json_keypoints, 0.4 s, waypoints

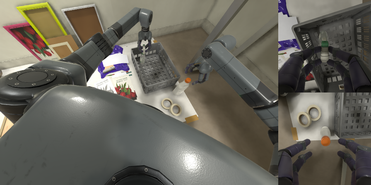R 620 -156 297, 0 0 -100, 72 69 0, 84, tips 22 -52 176, 22 51 176, -22 51 176, -22 -51 176. L 771 311 239, -1 0 -100, 48 -88 0, 13, tips 23 16 175, 22 -16 175, -22 -17 175, -22 17 174. Camera 100 27 879, 36 18 -92, 45 -89 0
{"right": {"points": [619.9, -155.5, 417.4, 582.4, -191.8, 297.6, 656.9, -119.8, 297.2], "thumb": [22.1, -52.0, 176.1], "index": [22.1, 50.9, 176.1], "middle": [-22.1, 50.9, 176.0], "ring": [-22.1, -51.2, 176.1]}, "left": {"points": [771.9, 311.4, 359.5, 778.7, 296.6, 239.4, 762.9, 325.9, 239.5], "thumb": [22.9, 16.0, 174.6], "index": [22.1, -16.5, 174.6], "middle": [-22.1, -17.3, 175.1], "ring": [-22.1, 16.6, 173.8]}}

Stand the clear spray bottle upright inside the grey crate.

{"right": {"points": [620.2, -155.5, 417.6, 582.5, -192.1, 297.7, 657.5, -119.6, 297.4], "thumb": [22.1, -51.8, 176.1], "index": [22.1, 51.1, 176.1], "middle": [-22.1, 51.1, 176.1], "ring": [-22.1, -51.0, 176.1]}, "left": {"points": [770.5, 314.0, 335.0, 775.0, 304.7, 215.0, 765.5, 322.5, 215.0], "thumb": [22.1, -12.9, 158.5], "index": [23.1, 26.3, 147.9], "middle": [-21.1, 26.5, 147.3], "ring": [-21.1, -21.4, 153.8]}}
